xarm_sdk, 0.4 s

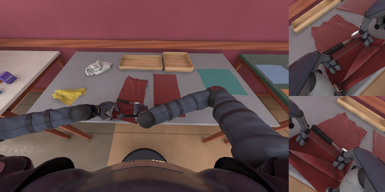R 375 53 25, -2 21 -98, 100 5 -1, 48, tips 15 15 124, 24 78 126, 6 78 125, -10 40 66, -21 39 59. L 384 189 24, -6 -20 -98, -95 30 0, 48, tips 15 -15 125, 24 -78 125, 6 -78 125, -10 -40 66, -21 -39 59. Base. Head 0 54. Camera 123 0 585, 58 0 -81, 0 -100 0
right.set_servo_cartesian([374.9, 52.8, 25.1, -179.7, -12.2, 92.6])
right.set_gripper_position(426)
right.move_thumb(15.3, 15.0, 124.3)
right.move_index(23.8, 78.1, 125.8)
right.move_middle(6.3, 78.2, 125.1)
right.move_ring(-9.9, 40.2, 65.7)
right.move_little(-21.4, 38.8, 59.2)
left.set_servo_cartesian([384.1, 189.1, 23.9, 179.9, -12.0, -107.4])
left.set_gripper_position(427)
left.move_thumb(15.2, -14.9, 124.7)
left.move_index(23.8, -78.1, 125.4)
left.move_middle(6.2, -78.3, 125.4)
left.move_ring(-10.1, -40.1, 66.5)
left.move_little(-20.9, -39.2, 59.3)
base.move(0.0, 0.0, 0.0)
head.move(0.0, 54.4)

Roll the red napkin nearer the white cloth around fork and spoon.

right.set_servo_cartesian([375.5, 54.4, 14.8, -181.1, -11.6, 92.9])
right.move_index(23.8, 78.1, 125.7)
right.move_middle(6.2, 78.0, 125.1)
right.move_ring(-9.9, 40.2, 65.6)
right.move_little(-21.1, 38.9, 59.2)
left.set_servo_cartesian([383.4, 189.1, 14.4, 180.9, -11.7, -107.6])
left.set_gripper_position(429)
left.move_thumb(15.1, -14.3, 124.7)
left.move_index(23.8, -78.0, 125.4)
left.move_middle(6.2, -78.1, 125.4)
left.move_ring(-10.2, -40.2, 66.8)
left.move_little(-21.4, -39.3, 59.3)
